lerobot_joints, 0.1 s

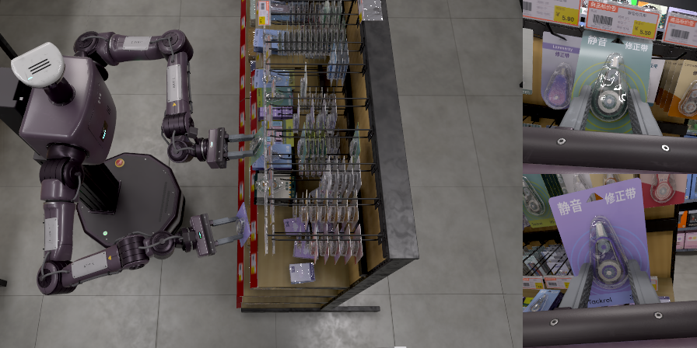R joints 19 78 8 109 -40 -1 94, 613 -358 1216, 92 35 -18, 33 -94 -11, 40. L joints 104 1 -90 84 -24 -88 118, 633 -130 1282, 97 7 22, 6 -100 7, 41. Torso joints 679. Base. Camera 689 -689 2490, -1 37 -93, 100 8 2
{"right_j1.pos": 19.0, "right_j2.pos": 77.8, "right_j3.pos": 8.4, "right_j4.pos": 109.3, "right_j5.pos": -40.1, "right_j6.pos": -0.7, "right_j7.pos": 94.3, "right_grip.pos": 36, "left_j1.pos": 104.2, "left_j2.pos": 0.5, "left_j3.pos": -90.0, "left_j4.pos": 84.2, "left_j5.pos": -24.3, "left_j6.pos": -87.6, "left_j7.pos": 117.6, "left_grip.pos": 37, "t1.pos": 679.3, "forward.pos": 0.0, "left.pos": 0.0, "turn_left.pos": 0.0}

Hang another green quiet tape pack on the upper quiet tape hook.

{"right_j1.pos": 19.0, "right_j2.pos": 77.8, "right_j3.pos": 8.5, "right_j4.pos": 109.3, "right_j5.pos": -40.1, "right_j6.pos": -0.7, "right_j7.pos": 94.3, "right_grip.pos": 30, "left_j1.pos": 104.7, "left_j2.pos": 0.0, "left_j3.pos": -89.5, "left_j4.pos": 82.7, "left_j5.pos": -24.3, "left_j6.pos": -86.5, "left_j7.pos": 117.0, "left_grip.pos": 30, "t1.pos": 679.3, "forward.pos": 0.0, "left.pos": -0.1, "turn_left.pos": 0.0}
